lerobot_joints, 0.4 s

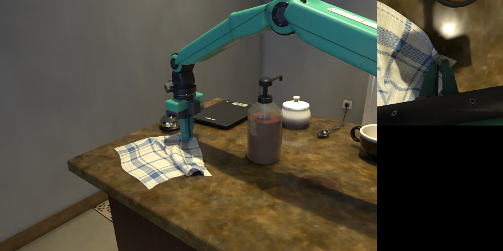R joints 4 62 53 64 -4, 634 -44 1013, 1 0 -100, 0 -100 0, 8. Camera 38 559 1386, 65 -66 -37, -73 -68 -7
{"j1.pos": 3.9, "j2.pos": 62.2, "j3.pos": 53.2, "j4.pos": 64.3, "j5.pos": -4.1, "grip.pos": 7}

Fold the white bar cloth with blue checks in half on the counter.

{"j1.pos": 3.6, "j2.pos": 62.5, "j3.pos": 53.3, "j4.pos": 64.1, "j5.pos": -3.8, "grip.pos": 8}
